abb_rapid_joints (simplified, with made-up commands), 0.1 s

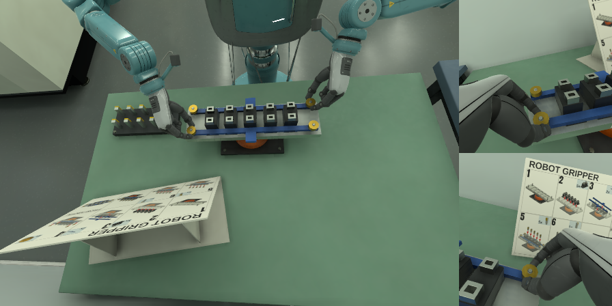R joints 77 65 -75 114 56 -46 75, 555 -224 113, 8 49 -87, 99 -15 0, 8, tips 15 31 123, 16 64 125, 7 44 65. L joints 85 56 -89 133 33 -65 111, 483 124 113, 11 -49 -87, -98 -22 0, 10, tips 17 -29 124, 15 -63 125, 7 -44 68. Torso joints 247. Base. Camera 850 -27 678, -36 -13 -92, -2 99 -13
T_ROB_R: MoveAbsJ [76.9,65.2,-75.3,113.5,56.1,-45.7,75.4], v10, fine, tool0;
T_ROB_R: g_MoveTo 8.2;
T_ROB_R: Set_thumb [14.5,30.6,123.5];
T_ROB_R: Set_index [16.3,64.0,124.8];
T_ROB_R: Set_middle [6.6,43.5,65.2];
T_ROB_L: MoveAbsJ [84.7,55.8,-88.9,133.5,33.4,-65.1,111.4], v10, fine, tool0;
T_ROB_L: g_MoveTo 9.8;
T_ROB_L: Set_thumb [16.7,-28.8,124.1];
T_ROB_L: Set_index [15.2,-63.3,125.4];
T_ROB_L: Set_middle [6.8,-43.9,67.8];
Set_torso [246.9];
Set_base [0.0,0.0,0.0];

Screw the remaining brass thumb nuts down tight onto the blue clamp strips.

T_ROB_R: MoveAbsJ [76.2,65.0,-74.7,115.2,51.9,-48.0,81.1], v80, fine, tool0;
T_ROB_R: g_MoveTo 0.0;
T_ROB_R: Set_thumb [18.7,59.7,111.1];
T_ROB_R: Set_index [20.3,35.2,112.1];
T_ROB_R: Set_middle [6.5,43.5,64.3];
T_ROB_L: MoveAbsJ [85.4,56.9,-89.2,132.5,35.8,-61.2,107.3], v50, fine, tool0;
T_ROB_L: g_MoveTo 0.0;
T_ROB_L: Set_thumb [18.2,-60.5,111.1];
T_ROB_L: Set_index [21.6,-29.6,109.6];
T_ROB_L: Set_middle [6.8,-43.9,65.2];
Set_base [0.1,0.0,0.0];
